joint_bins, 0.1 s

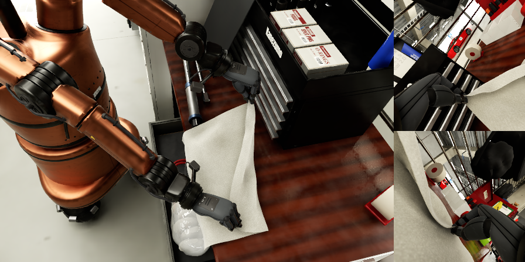R joints -2 92 -16 35 -4 -20 -1, 809 -109 734, 60 5 -80, 80 7 60, 0, tips 12 36 104, 15 44 106, 5 38 53, -8 36 47. L joints -40 72 -61 81 57 3 -13, 695 150 859, 28 12 -95, -90 -32 -31, 0, tips 11 -36 105, 15 -43 105, 5 -38 53, -8 -36 47. Torso joints 19. Camera 854 -364 1417, -32 51 -80, 84 54 1

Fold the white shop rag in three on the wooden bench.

128 128 128 127 127 129 128 0 128 128 128 128 128 128 128 128 128 128 128 128 128 129 127 127 128 129 129 0 128 128 128 128 128 128 128 128 128 128 128 128 128
